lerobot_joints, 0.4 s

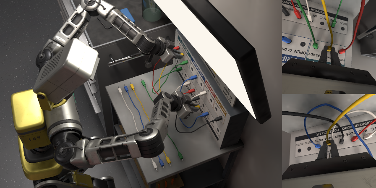R joints 112 19 -126 96 -127 49 -86, 598 -64 109, 74 8 -67, -10 99 0, 12. L joints 120 34 -117 101 -116 63 -98, 595 156 209, 74 7 -67, -10 99 0, 12. Torso joints 327. Base. Camera 123 -915 1603, 15 54 -83, 96 -28 -1
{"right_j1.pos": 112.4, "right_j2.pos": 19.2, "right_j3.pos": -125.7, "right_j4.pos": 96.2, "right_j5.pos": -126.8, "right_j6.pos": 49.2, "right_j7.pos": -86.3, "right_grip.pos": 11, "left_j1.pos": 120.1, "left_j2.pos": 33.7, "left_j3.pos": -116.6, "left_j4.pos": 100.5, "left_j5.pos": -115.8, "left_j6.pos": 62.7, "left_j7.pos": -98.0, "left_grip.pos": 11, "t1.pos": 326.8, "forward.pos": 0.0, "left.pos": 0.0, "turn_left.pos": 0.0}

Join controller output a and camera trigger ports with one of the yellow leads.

{"right_j1.pos": 111.1, "right_j2.pos": 17.5, "right_j3.pos": -126.1, "right_j4.pos": 90.7, "right_j5.pos": -125.4, "right_j6.pos": 46.3, "right_j7.pos": -88.6, "right_grip.pos": 0, "left_j1.pos": 119.8, "left_j2.pos": 33.6, "left_j3.pos": -116.6, "left_j4.pos": 100.2, "left_j5.pos": -115.9, "left_j6.pos": 62.3, "left_j7.pos": -98.1, "left_grip.pos": 0, "t1.pos": 327.5, "forward.pos": 0.1, "left.pos": 0.0, "turn_left.pos": 0.0}
